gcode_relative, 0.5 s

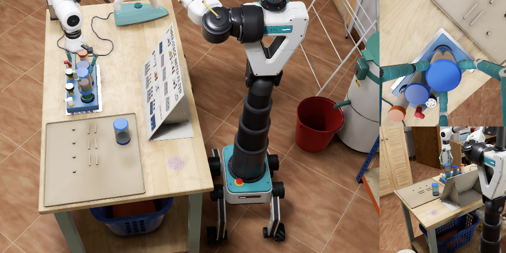R -56 -735 1048, 0 -1 -100, 32 -95 1, 53, tips 0 -31 199, 28 17 199, -29 18 199. Base. Camera 1321 -378 2414, -62 4 -78, 5 100 1

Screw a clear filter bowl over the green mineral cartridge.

G91 G1 X0.2 Y-0.2 Z-23.7 A-0.4 B-0.3 C-15.5 S38.1
